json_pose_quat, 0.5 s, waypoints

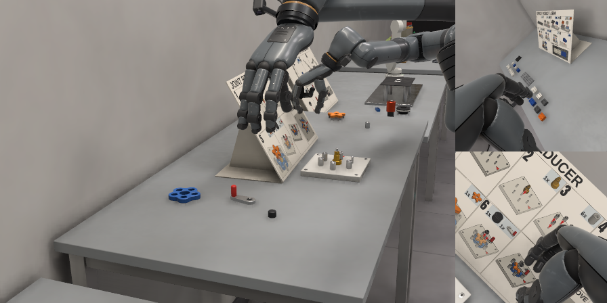R 521 -109 959, 2 1 -100, 97 23 2, 33, tips 17 22 124, 26 72 125, 6 72 125, -13 40 67. L 349 698 1153, 0 0 -100, -15 -99 0, 96, tips 17 13 122, 29 -106 123, 6 -107 125, -18 -107 121. Camera 48 1517 1373, 39 -87 -31, -91 -40 -3
{"right": {"position": [0.521, -0.109, 0.959], "rotation": [0.002, 0.621, 0.784, 0.010], "gripper": 0.033, "thumb": [0.017, 0.022, 0.124], "index": [0.026, 0.072, 0.125], "middle": [0.006, 0.072, 0.125], "ring": [-0.013, 0.040, 0.067]}, "left": {"position": [0.349, 0.698, 1.153], "rotation": [0.000, -0.997, 0.073, -0.001], "gripper": 0.096, "thumb": [0.017, 0.013, 0.122], "index": [0.029, -0.106, 0.123], "middle": [0.006, -0.107, 0.125], "ring": [-0.018, -0.107, 0.121]}}

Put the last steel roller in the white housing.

{"right": {"position": [0.473, -0.300, 0.949], "rotation": [-0.003, 0.455, 0.890, -0.002], "index": [0.025, 0.072, 0.125], "ring": [-0.013, 0.041, 0.067]}, "left": {"position": [0.349, 0.698, 1.154]}}
